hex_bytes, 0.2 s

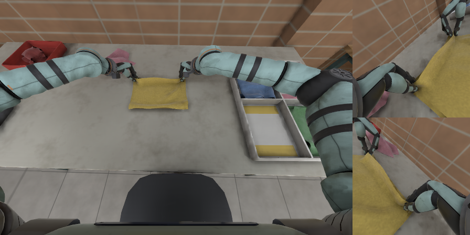R 26 423 431, -25 97 -1, -34 -8 94, 0, tips 12 33 106, 18 42 105, 4 42 106. L -201 426 428, 25 97 -1, -34 8 -94, 0, tips 12 -37 105, 19 -45 106, 3 -37 103. Base. Head 0 49. Camera 449, 0 89 46, 100 0 0

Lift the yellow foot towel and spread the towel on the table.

7E78527FF800800800FF87FE7BC80980083F8077F88388007EA7B67F9800800800FFF7FE8508098037D480E7FF7C4807800800800800800
